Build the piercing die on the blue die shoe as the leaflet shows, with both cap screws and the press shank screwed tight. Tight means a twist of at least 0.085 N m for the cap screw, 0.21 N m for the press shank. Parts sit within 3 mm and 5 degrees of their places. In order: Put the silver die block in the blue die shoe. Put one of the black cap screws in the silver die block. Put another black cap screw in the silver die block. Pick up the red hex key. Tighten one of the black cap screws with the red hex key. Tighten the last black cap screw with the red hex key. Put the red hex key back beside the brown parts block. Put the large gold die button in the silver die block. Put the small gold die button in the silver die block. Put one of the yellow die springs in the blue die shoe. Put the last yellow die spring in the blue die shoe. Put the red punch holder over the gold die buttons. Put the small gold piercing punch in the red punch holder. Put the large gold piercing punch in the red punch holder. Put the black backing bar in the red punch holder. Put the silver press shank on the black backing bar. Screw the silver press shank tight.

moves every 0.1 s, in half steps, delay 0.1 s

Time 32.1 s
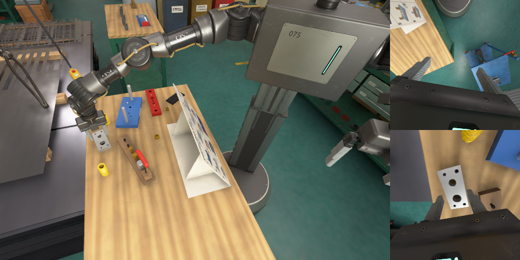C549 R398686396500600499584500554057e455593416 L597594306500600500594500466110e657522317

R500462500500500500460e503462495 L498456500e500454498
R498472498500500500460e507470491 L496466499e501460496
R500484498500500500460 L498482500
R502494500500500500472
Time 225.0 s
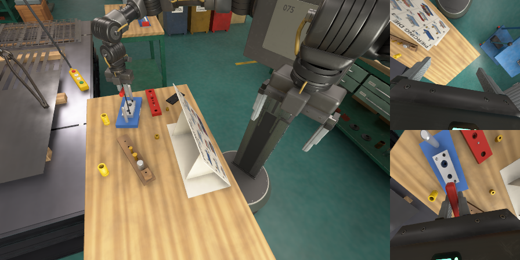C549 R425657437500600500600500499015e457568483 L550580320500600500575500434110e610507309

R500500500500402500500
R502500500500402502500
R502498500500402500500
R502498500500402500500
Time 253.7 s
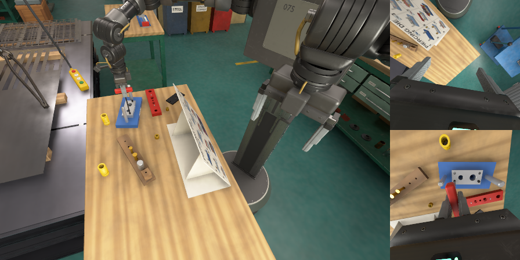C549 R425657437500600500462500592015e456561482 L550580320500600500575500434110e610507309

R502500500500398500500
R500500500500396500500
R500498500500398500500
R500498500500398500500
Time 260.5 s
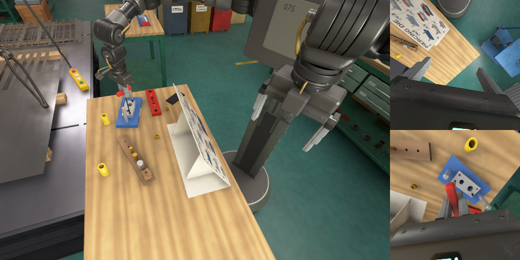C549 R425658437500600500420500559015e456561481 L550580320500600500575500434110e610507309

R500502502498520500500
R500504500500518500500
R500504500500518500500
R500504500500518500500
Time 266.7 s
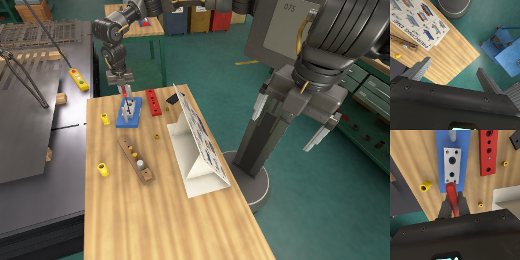C549 R425658437500600499596500529015e457569484 L550580320500600500575500434110e610507309

R500508500500566500500
R500508500500566500500
R500508500500564500500
R500508500500564500500
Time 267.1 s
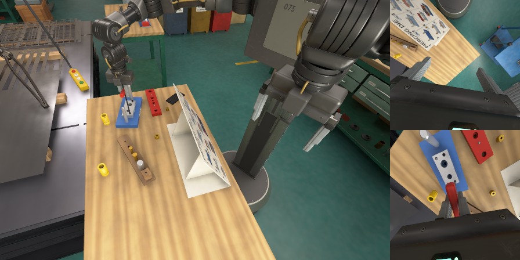C549 R425658437499600500599501487015e457571484 L550580320500600500575500434110e610507309

R498508502500566498500
R498508502500566498500
R500508500500566500500
R500508502500564500500
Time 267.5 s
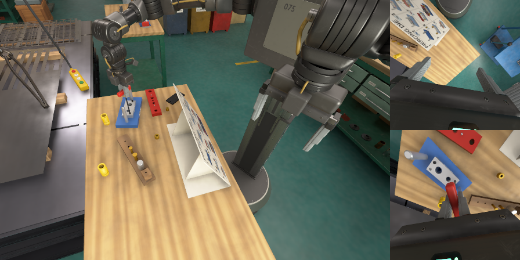C549 R425658437500600500585500447015e458572484 L550580320500600500575500434110e610507309

R500508502500564500500
R500508500500566500500
R500504500500564500500
R500506500500564500500
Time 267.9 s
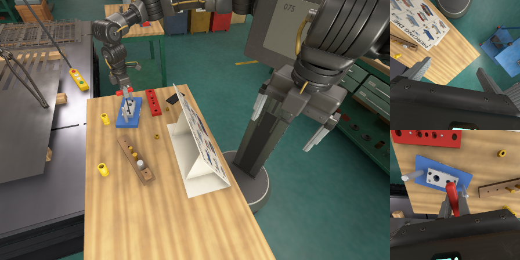C549 R425659437500600500554500416015e458574484 L550580320500600500575500434110e610507309

R500504500500560500500
R500500502500536500500
R500496502500510500500
R500496502500494500500
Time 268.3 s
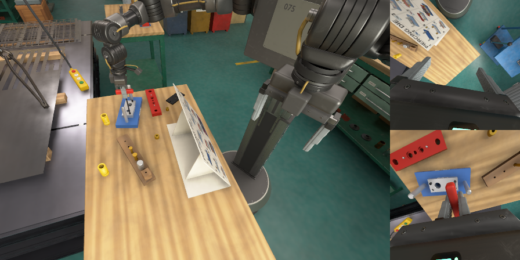C549 R425659437499600500521500402015e458575484 L550580320500600500575500434110e610507309

R500496502500490500500
R500496502
R502494500
R502492500
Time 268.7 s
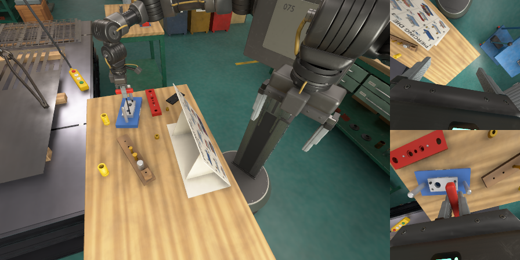C549 R425659437500600499525499403015e458575485 L550580320500600500575500434110e610507309

hold
R500496500
hold
hold
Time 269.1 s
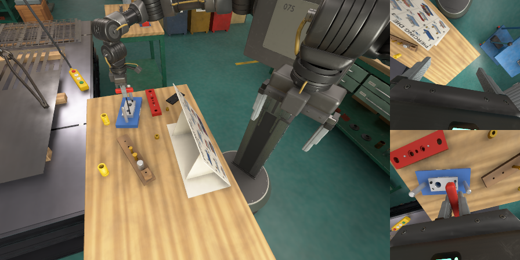C549 R425658437499600499525500403015e458574485 L550580320500600500575500434110e610507309

Re501514496
Re501514496
Re501512496
R500500500
hold
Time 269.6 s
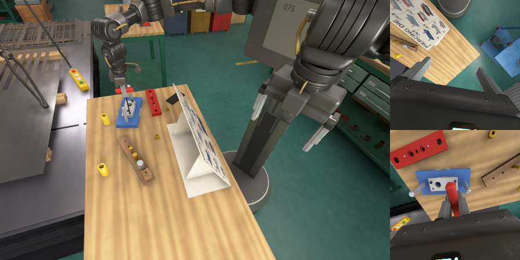C549 R425657437499600499525500403015e458575485 L550580320500600500575500434110e610507309

R500498500500480500500
R500498500500440500500e493476497
R502498498502406502500e491454495
R502498498502388502500e491452493
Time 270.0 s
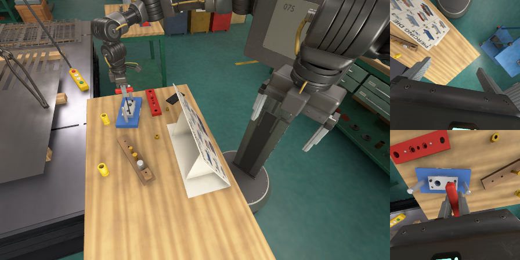C549 R425658437500600499539500408015e458574485 L550580320500600500575500434110e610507309

R500498502500386500500
R501500504500386500500
R500500502500386500500
R500500498502388500500
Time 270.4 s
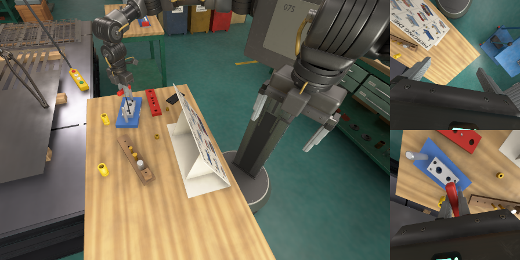C549 R425657437499600500592500460015e457567484 L550580320500600500575500434110e610507309

R497498496502386500500
R500500500500386500500e497484496
R502498500500386502500
R502498502500386502500
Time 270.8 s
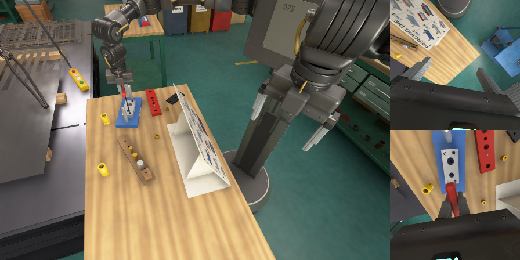C549 R425658437500600500594500534015e457566483 L550580320500600500575500434110e610507309

R500498502500388500500
R501500504500386500500
R500500500500386500500
R504500497502386502500e497484492
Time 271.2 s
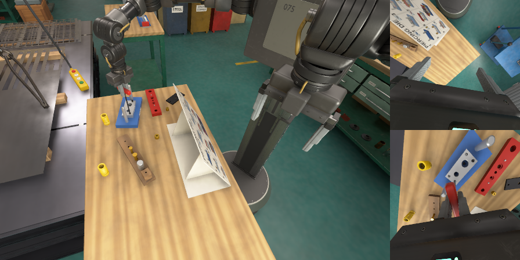C549 R425657437500600499545501589015e456563483 L550580321500600500575500434110e610507309

R501500496502386500500
R500498498500384500500
R500498500500386500500
R500498500500386500500
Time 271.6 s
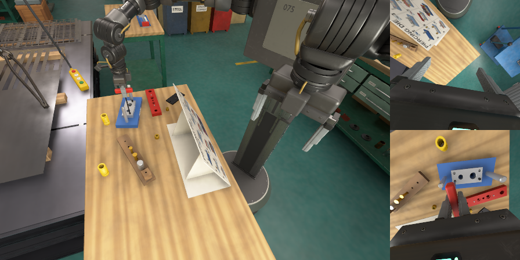C549 R425658437500600500471500596015e456561482 L550580320500600500575500434110e610507309

R500500500500386500500
R500500500500386500500
R500500498500404500500
R500498500500444500500
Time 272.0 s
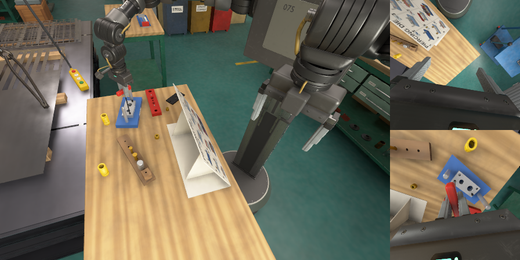C549 R425658437500600500413500550015e456559481 L550580321500600500575500434110e610507309

R500498500500480500500
hold
hold
hold
